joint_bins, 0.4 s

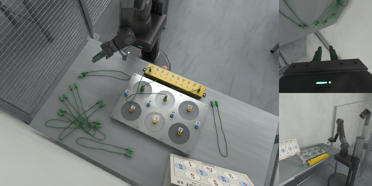R joints -4 28 134 -125 52 22, 480 -76 215, 67 -60 -44, 73 40 56, 25. Torso joints 489. Base. Camera 909 418 1195, -34 -17 -93, -44 90 0

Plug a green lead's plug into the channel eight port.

179 166 117 80 117 63 59 128 128 128 128
